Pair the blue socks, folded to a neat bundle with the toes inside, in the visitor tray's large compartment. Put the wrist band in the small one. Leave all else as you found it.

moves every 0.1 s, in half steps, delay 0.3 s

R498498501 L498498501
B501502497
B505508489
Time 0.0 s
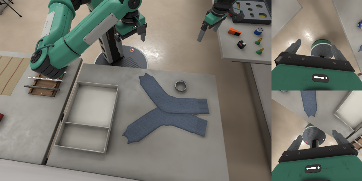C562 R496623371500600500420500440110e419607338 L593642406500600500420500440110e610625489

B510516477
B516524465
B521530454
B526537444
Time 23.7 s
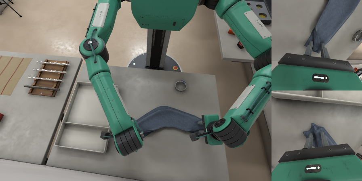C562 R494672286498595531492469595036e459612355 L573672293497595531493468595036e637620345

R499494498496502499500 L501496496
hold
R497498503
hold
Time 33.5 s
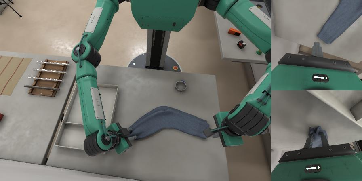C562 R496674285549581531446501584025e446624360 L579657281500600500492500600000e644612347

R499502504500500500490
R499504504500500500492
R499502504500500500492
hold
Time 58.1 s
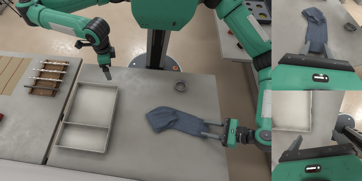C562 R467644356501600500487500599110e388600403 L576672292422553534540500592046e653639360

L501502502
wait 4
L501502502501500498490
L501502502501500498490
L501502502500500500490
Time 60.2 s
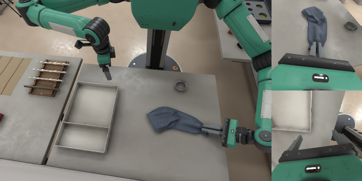C562 R467644356501600500486500599110e388600403 L576673292422553534540500592007e653640360

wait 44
Re503492497 L499496502497500490500
L499488502495498483500
L497480505492496479500
L497478505492496479500
L495476504490496478500
L495476504492496477500
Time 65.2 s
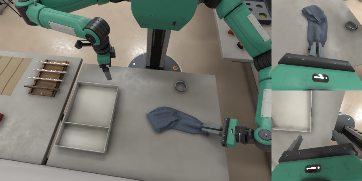C562 R467643355500600500486500599110e388598403 L576672292425558533539499592007e654638360

L493474504491496475500
L491474505491496475500
L489476505489496476500
L489476507491496475500
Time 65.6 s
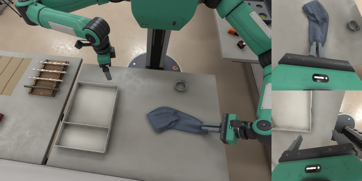C562 R467644356501600500486500599110e388598403 L575668293434571526536499593007e656632360

L489476507491494474500
L488476508490494472500
L486476508490496472500
L484478509493496473500
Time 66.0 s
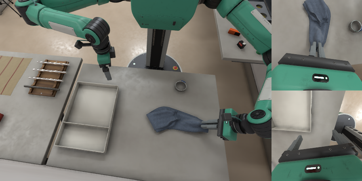C562 R467644356501600500487500599110e388598403 L573663294448583519533499594007e656627358

L482480511492494471500
L484480511492494471500e475466476
L482480511492496471500
L480480510492496469500
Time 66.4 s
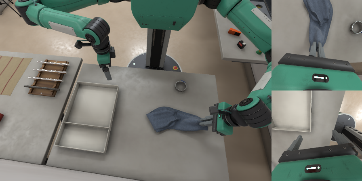C562 R467644356501600500486500599110e388598403 L570659295463592513530499595007e653621354

L480482510492494469500
L478484510492494469500
L477486513493494469500
L477488513493494469500
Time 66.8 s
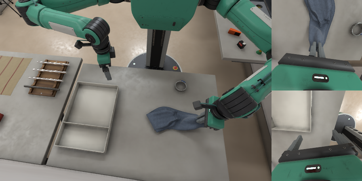C562 R467643356501600500487500599110e388599403 L566655297486599505526499597007e647614349

L477488513493494469500e443462474
Re501502498 L477490513493496469500e439448475
L477490513493496469500e436440478
L477494513493494469500e433446481
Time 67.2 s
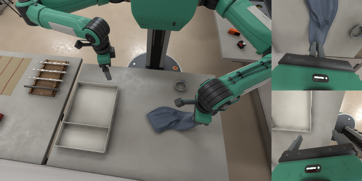C562 R467644356501600500486500599110e388599403 L561652299508600499521499598007e637609344

L477494513494494471500e431454484
L477496513497494474500e430456488
L476500511497494476500e429458491
L477500506496494476500e426460494
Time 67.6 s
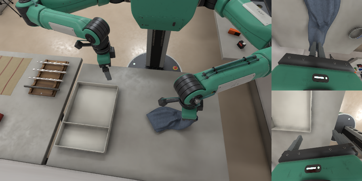C562 R467644356501600500486500599110e388599403 L556651301531595495517499599007e625597340

L476498504496494478500e424462496
L476502504498494478500e423470500
L478502502498494478500e419474501
L478504502498496478500e418480504
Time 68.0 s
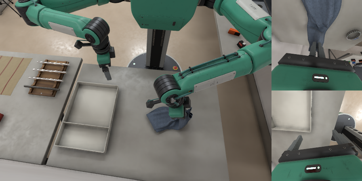C562 R467643355501600500487500599110e388599403 L551650303548587495512499599007e610588338

L478504502499496480500e425488506
L480506501498496484500e433500506
L482506501498494486500e441504506
L482508501499494490500e448506506
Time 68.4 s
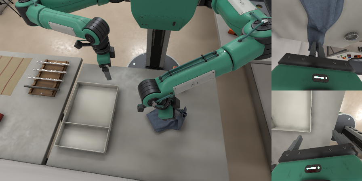C562 R467644356501600500487500599110e388599403 L545651303562578496508499600007e594582338

L480508501498496492500
L482510503498496492500
L484510502500496492500
L487512504500496492500
